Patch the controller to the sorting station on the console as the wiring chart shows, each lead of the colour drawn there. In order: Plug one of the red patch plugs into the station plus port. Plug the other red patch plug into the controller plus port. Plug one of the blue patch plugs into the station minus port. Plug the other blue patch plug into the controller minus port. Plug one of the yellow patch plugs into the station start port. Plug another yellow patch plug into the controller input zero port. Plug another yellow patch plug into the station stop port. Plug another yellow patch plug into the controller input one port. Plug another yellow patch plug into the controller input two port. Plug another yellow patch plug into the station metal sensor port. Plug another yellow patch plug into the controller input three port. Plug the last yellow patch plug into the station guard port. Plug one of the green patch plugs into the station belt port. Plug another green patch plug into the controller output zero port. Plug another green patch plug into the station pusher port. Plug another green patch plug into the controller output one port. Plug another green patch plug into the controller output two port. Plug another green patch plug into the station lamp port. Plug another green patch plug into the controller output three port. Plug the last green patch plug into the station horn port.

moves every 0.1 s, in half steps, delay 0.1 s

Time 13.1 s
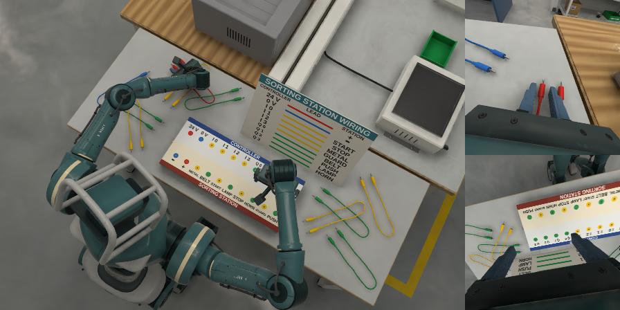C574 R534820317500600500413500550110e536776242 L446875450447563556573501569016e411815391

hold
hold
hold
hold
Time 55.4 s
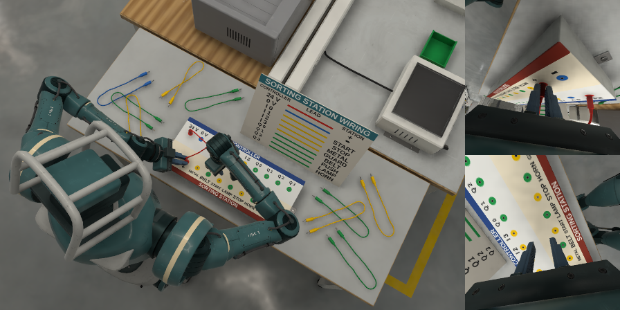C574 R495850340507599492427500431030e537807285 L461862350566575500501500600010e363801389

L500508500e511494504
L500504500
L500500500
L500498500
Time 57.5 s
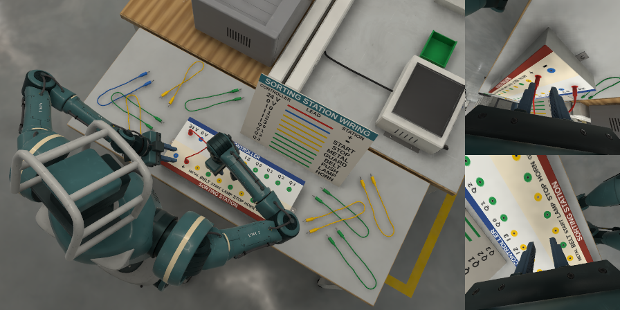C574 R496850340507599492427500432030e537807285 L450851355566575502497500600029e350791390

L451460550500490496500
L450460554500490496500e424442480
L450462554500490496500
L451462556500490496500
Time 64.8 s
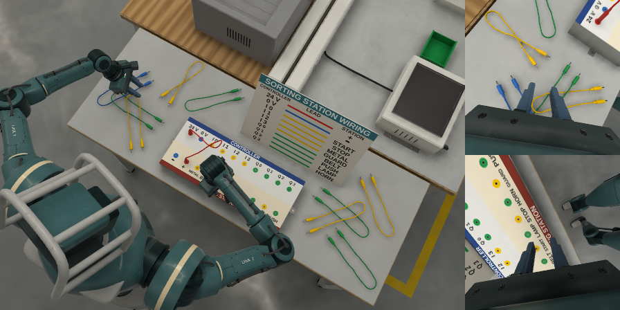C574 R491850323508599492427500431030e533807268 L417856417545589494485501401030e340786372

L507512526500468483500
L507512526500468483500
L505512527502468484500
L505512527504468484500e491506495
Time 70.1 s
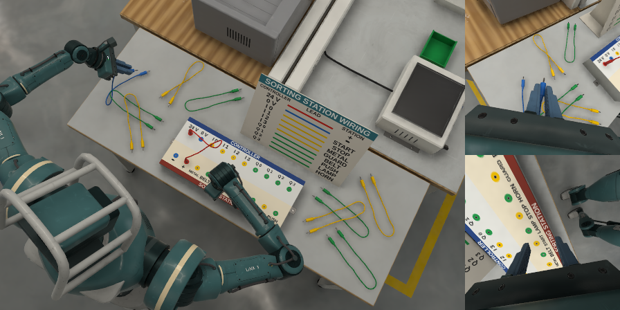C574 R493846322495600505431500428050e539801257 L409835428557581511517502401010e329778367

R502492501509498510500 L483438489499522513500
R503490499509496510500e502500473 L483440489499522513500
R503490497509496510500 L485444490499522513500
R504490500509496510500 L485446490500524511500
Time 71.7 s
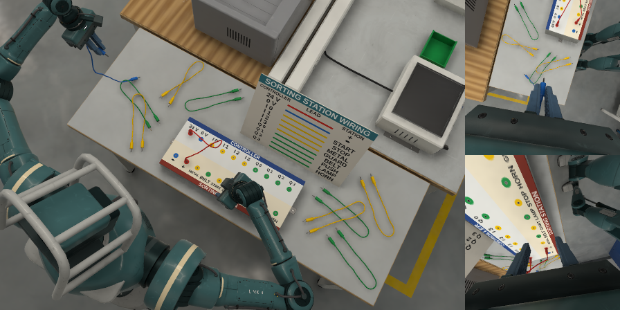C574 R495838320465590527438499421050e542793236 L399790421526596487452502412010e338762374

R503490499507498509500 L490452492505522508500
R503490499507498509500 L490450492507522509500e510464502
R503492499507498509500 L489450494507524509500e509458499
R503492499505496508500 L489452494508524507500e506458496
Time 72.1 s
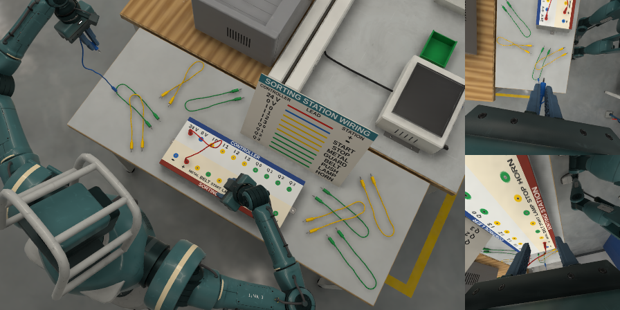C574 R496835320457585532440500420050e542790231 L397778419516598488435501424010e341754375

R503494497504496506500 L489454494506522507500e505462493
R501492498506498507500 L489450494508522507500e507462494
R501494498506498507500 L492450493508522507500e505458491
R501496498504498506500 L493452491508522507500e504452489
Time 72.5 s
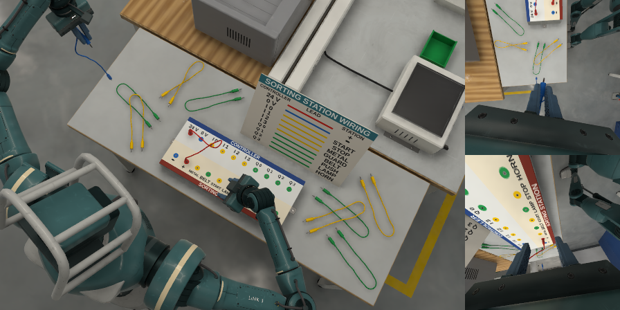C574 R496834320453582534442500419050e543789229 L395769418510599491424502434010e342747374

R501496498502500505500 L494454493509522505500e501454485
R501496498503500503500 L493458495509520505500e502458484
R501496498503498503500 L493462495507518505500e501464485
R501496498 L493466495505516504500e501468487
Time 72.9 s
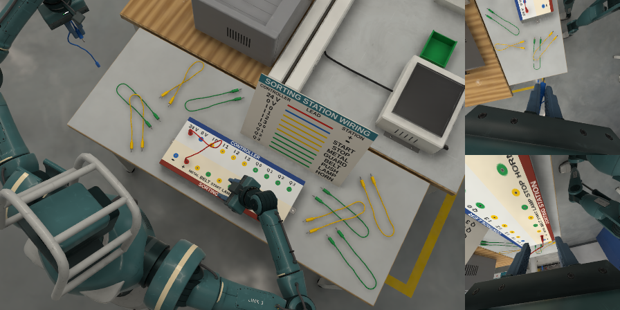C574 R496833319449579536442500418050e542787227 L393758416503600497414501449010e343736370

R502498501501500503500 L494474498505512504500e502476490
R500498500501500503500 L498480499504508501500e504482491
L500486500502506501500e503488493
L500490500502504501500
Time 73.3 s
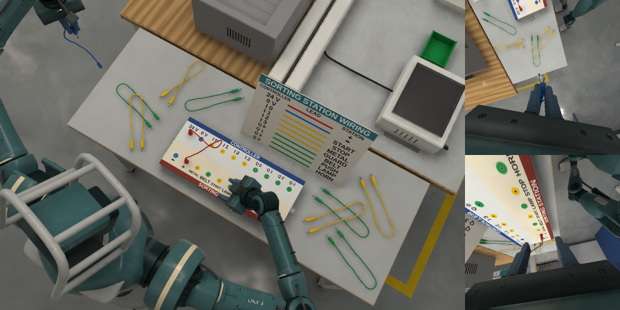C574 R497833319448577536443499418050e542787226 L392753415501600499410501456010e343732368

R500500500
hold
hold
hold
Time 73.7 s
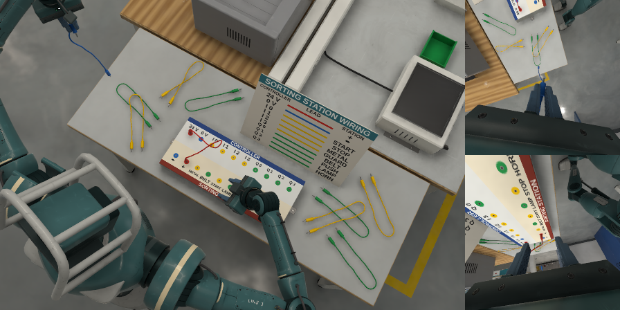C574 R497832319448577536443499418050e542787226 L392752415501600500409501458010e344731368

hold
R501500498
R503500499502500501500
hold
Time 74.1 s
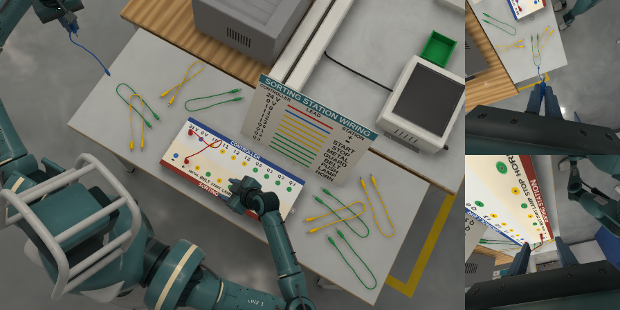C574 R497833319448577536443499418050e542787226 L392752415501600500409501458010e344731368

R500500500
hold
hold
hold
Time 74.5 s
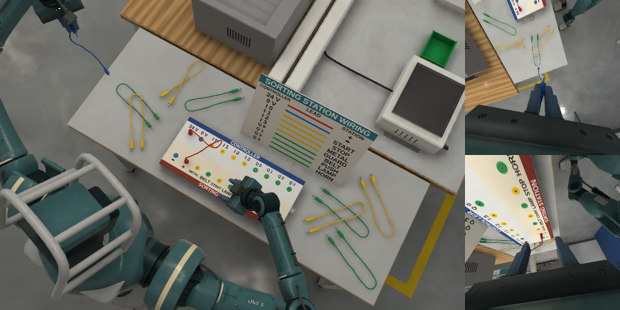C574 R497832319447577537443500418050e542786226 L392752415501600500409501458010e344731368

hold
hold
hold
hold
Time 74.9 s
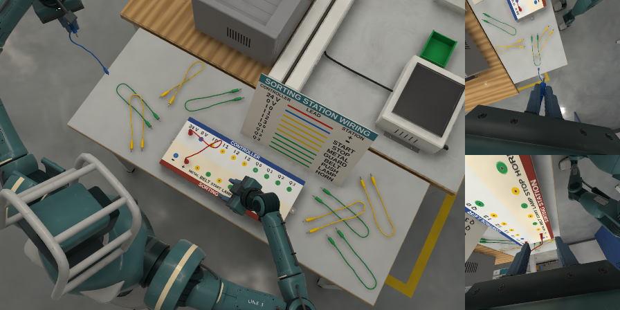C574 R497833319447577537443500418050e542786226 L392752415501600500409501458010e344731368

hold
hold
hold
hold
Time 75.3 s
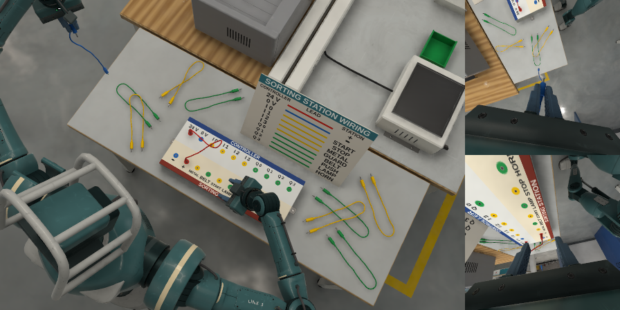C574 R497833319447577537443500418050e542786226 L392752415501600500409501458010e344731368

hold
hold
hold
L501500498
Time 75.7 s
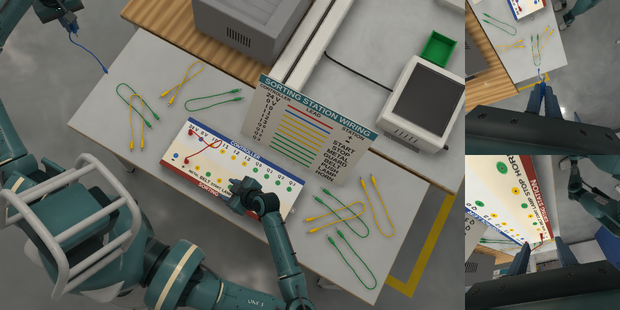C574 R497833319447577537443500418050e542786226 L392752415501600500409501458010e344731368

hold
L500500496502502501500e496492494
L501500492502504501500e493488491
L502500488504506501500e490490492
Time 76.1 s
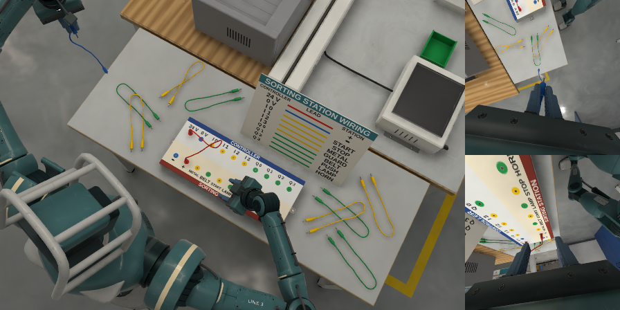C574 R497833319447577537443500418050e542786226 L393752414501600501409501459010e343731367

L502500484504508501500e486494491
L503500480504510500500e485494488
L505500474506512502500e484490485
L509500471506514502500e483492487
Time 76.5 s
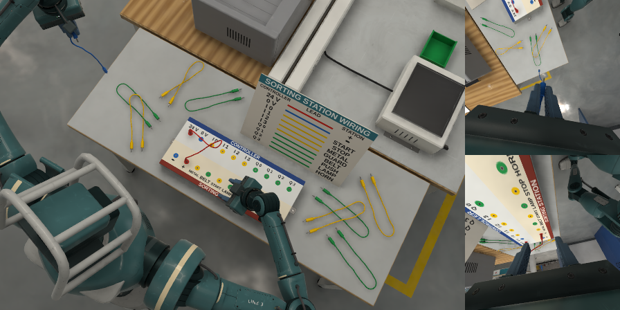C574 R497833319447577537443500418050e542787226 L393752411500600504406502465010e341729365

L508500467508516501500
L508502462508518501500
L510498457510520502500
L511498453510522502500
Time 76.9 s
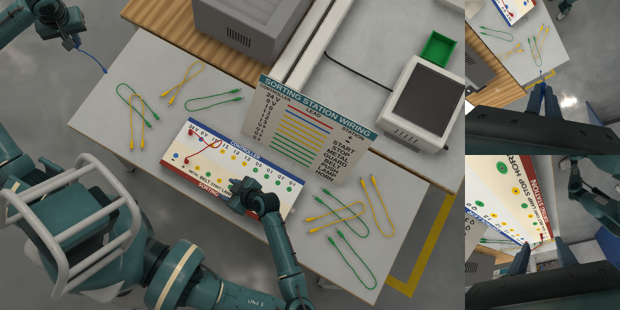C574 R497833319447577537443500418050e542786226 L395752403500599510403502477010e336728363

L510500450511524500500
L511502449511526500500
L514504447513526501500
L518502447513526501500
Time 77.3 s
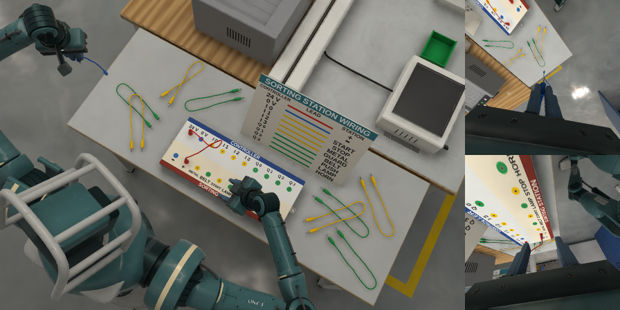C574 R497832319447577537443500418050e542786226 L398752392502598519400502496010e332729361

L522500446511524500500
L526498448509524499500e499488491
L532498450509524499500
L534500449509524499500
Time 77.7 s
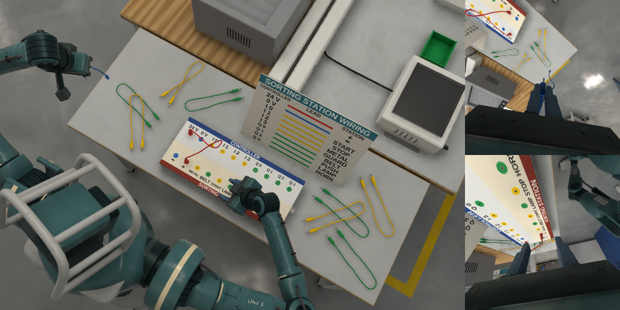C574 R497833319447577537443500418050e542786226 L403752380506596527401502515010e330728359

L540500451510524497500
L544500452508524497500
L548502452507522498500
L551502451507522498500e529472496
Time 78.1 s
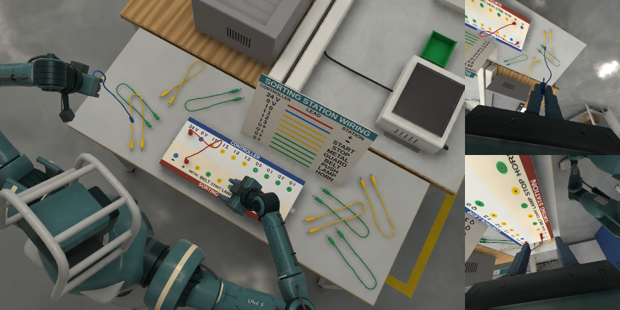C574 R497832319447577537443500418050e542786226 L413752369513594532405502532010e334725359

L555500450505522498500e534470496
L557500451506522496500e543476506
L561502452506522496500
L565502454503522497500
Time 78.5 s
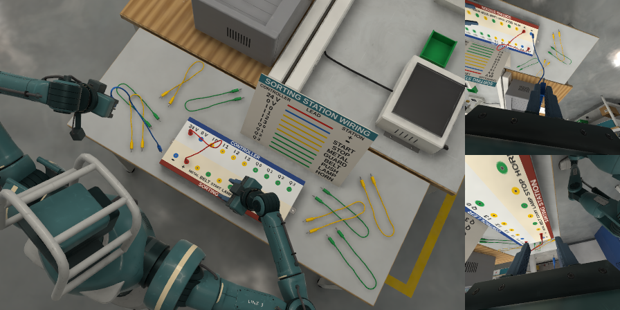C574 R497832319447577537443500418050e542786226 L425753359520592534412501547010e342719359

L567500453503522497500
L570500452504522495500
L570500450504522495500e561474491
L568500451503520497500e561474487
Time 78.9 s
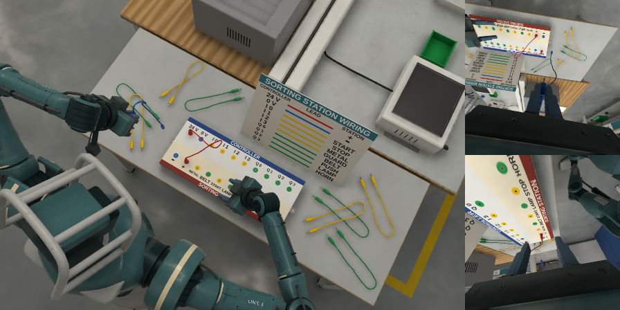C574 R497833319447577537443500418050e542786226 L440753348527590533421501561010e355713360

L565500452503520497500e560478488
L562502455504520495500e557484490
L556502459504518495500e551488489
L550502463501516496500e547492490
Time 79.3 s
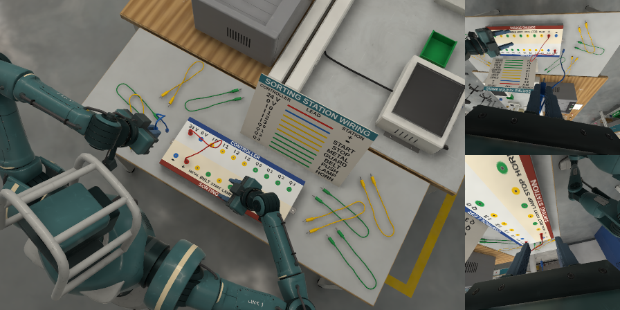C574 R497832319447577537443500418050e542786226 L454753338534589531431501572010e368708357

L544500468501514496500
L538498472501512496500
L533498476503510499500
L529498479503510499500
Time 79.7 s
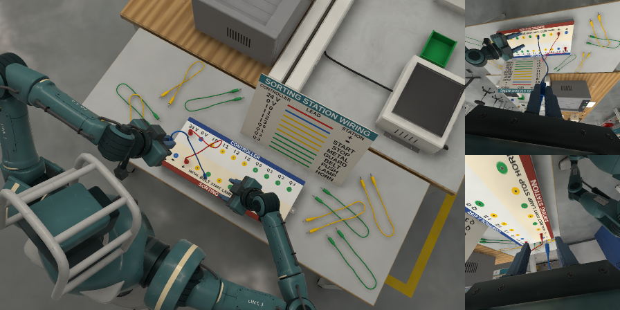C574 R497832319447577537443500418050e542786226 L464753331539588529439501579010e379707355

L523500483501508498500
L517500489501506498500
L511500493
L508500497501502498500
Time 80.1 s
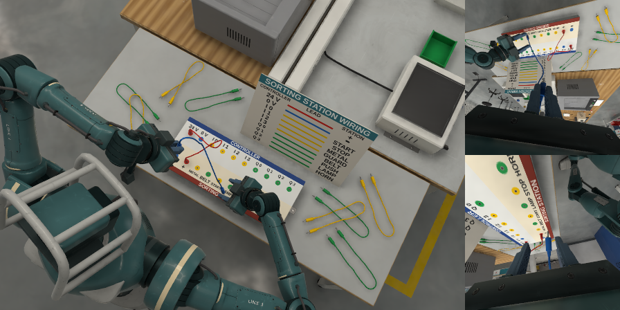C574 R497833319447577537443500418050e542786226 L468753328541587528443501582010e383706354

hold
L501500498
hold
hold
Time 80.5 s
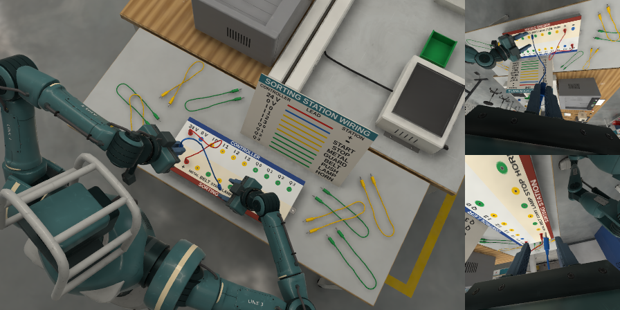C574 R497833319447577537443500418050e542786226 L469753328541587528443501582010e383707354

hold
hold
hold
hold
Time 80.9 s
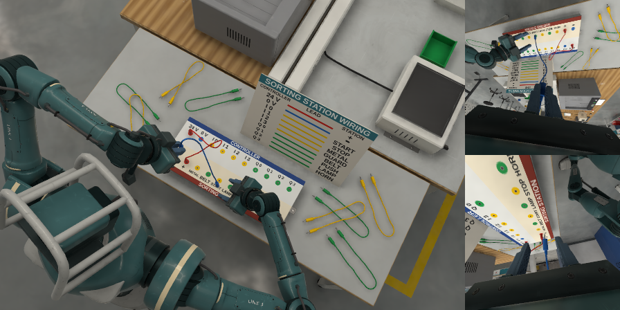C574 R497833319447577537443500418050e542786226 L469753328541587528443501582010e383706354

hold
hold
hold
hold
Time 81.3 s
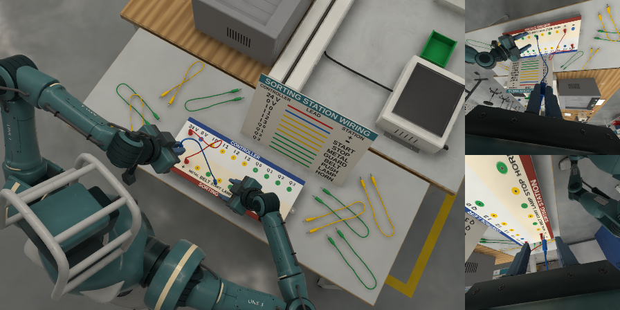C574 R497833319447577537443500418050e542786226 L469753328541587528443501582010e383706354

hold
hold
hold
hold
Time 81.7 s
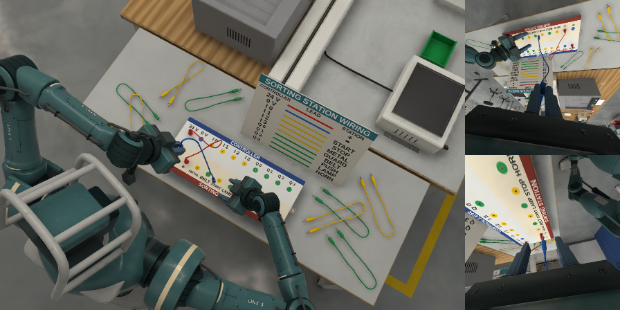C574 R497833319447577537443500418050e542786226 L469753328541587528443501582010e383706354

hold
hold
hold
hold
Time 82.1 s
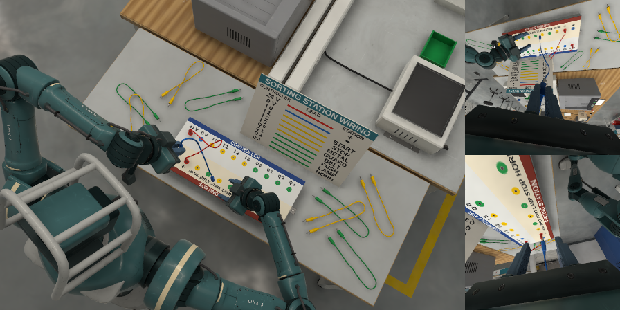C574 R497833319447577537443500418050e542786226 L469753328541587528443501582010e383706354

hold
hold
hold
hold
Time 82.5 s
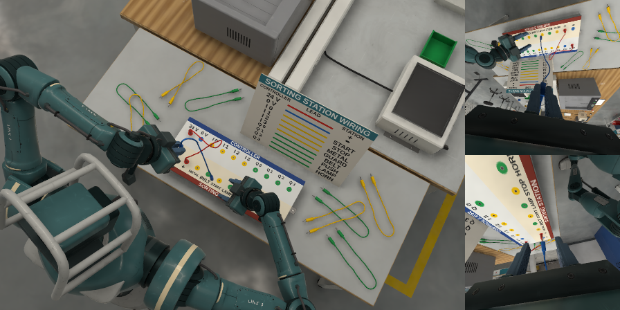C574 R497833319447577537443500418050e542786226 L469753328541587528443501582010e383706354

hold
hold
hold
hold
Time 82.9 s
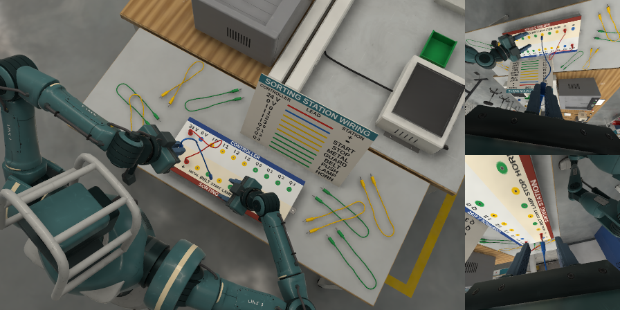C574 R497833319447577537443500418050e542786226 L469753328541587528443501582010e383706354

hold
hold
hold
hold
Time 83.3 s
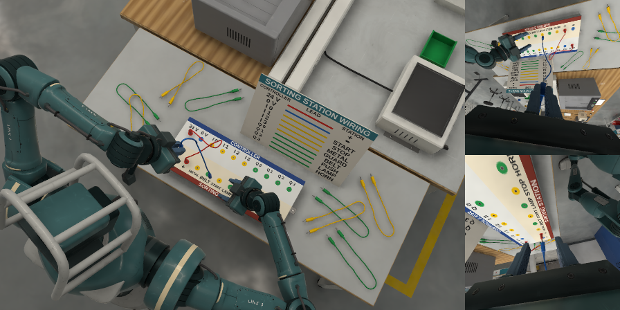C574 R497833319447577537443500418050e542786226 L469753328541587528443501582010e383706354

hold
hold
hold
hold
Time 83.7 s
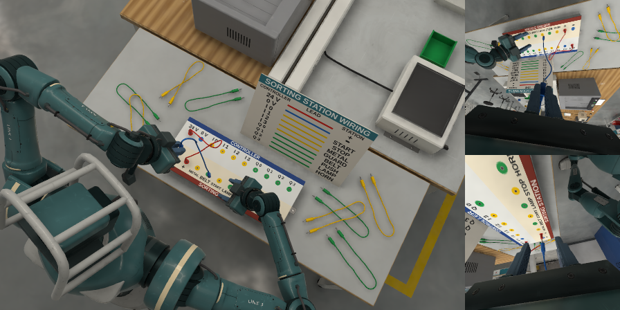C574 R497833319447577537443500418050e542786226 L469753328541587528443501582010e383706354

hold
hold
hold
hold
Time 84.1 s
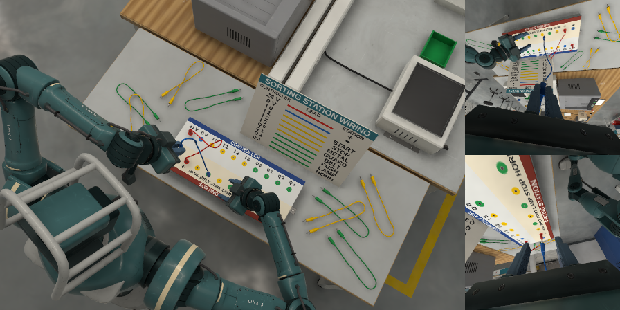C574 R497833319447577537443500418050e542786226 L469753328541587528443501582010e383706354

hold
hold
hold
hold
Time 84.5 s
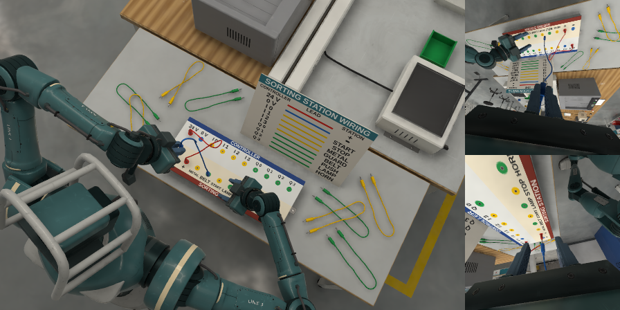C574 R497833319447577537443500418050e542786226 L469753328541587528443501582010e383706354

hold
hold
hold
hold
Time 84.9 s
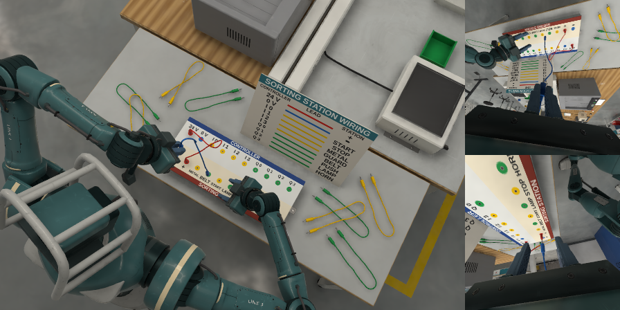C574 R497833319447577537443500418050e542786226 L469753328541587528443501582010e383706354

hold
hold
hold
hold
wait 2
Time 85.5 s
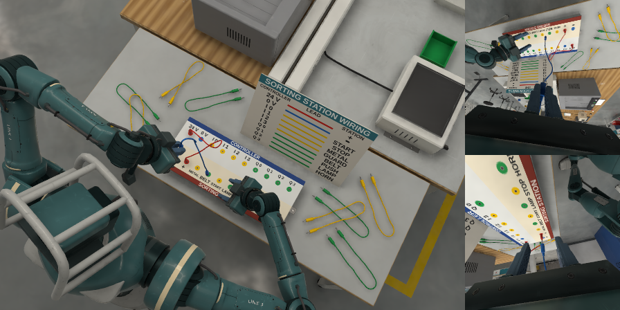C574 R497833319447577537443500418050e542786226 L469753328541587528443501582010e383706354

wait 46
R495502507498500499483
R489504513
R478508524
R472514530499500497500
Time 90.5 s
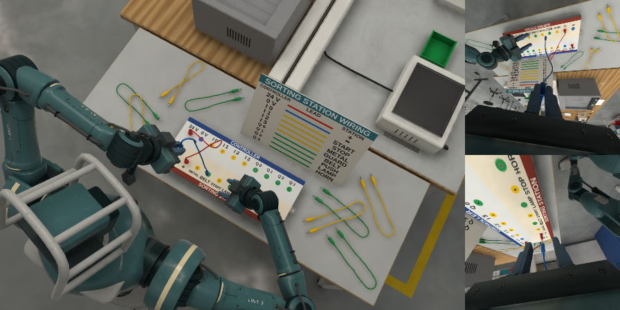C574 R495833321448577536443499418033e542790229 L469753328541587528443501582010e383706354

R468518535
R468518535499500497500
R469514531
R469508527
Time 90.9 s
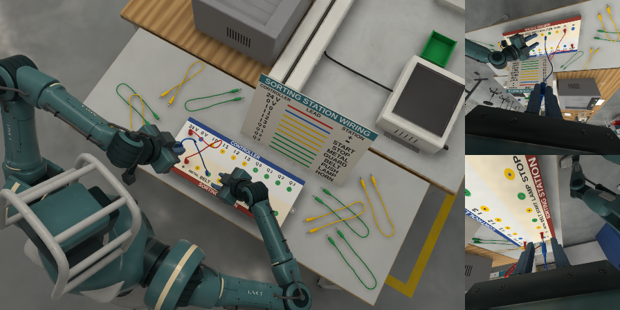C574 R489836327449578535443499418033e541797237 L469753328541587528443501582010e383706354

R470504523
R475502521
R482502514
R488502508
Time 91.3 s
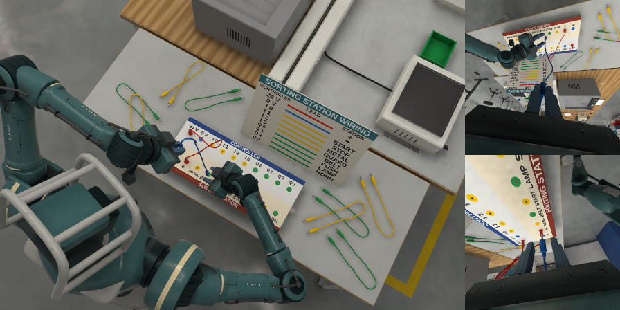C574 R482838333449578535443500418033e539802245 L469753328541587528443501582010e383706354

R494500504
hold
hold
R500500500498500499467
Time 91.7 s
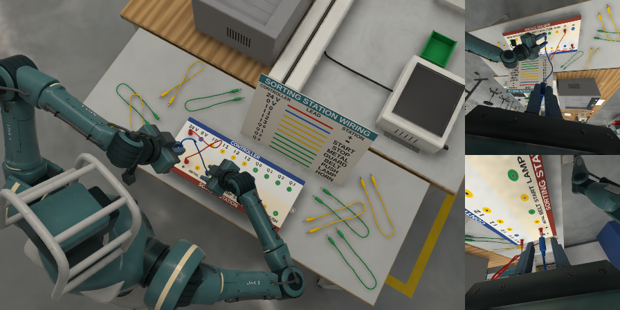C574 R481838334449578535443500418033e539803246 L469753328541587528443501582010e383706354

hold
hold
hold
hold
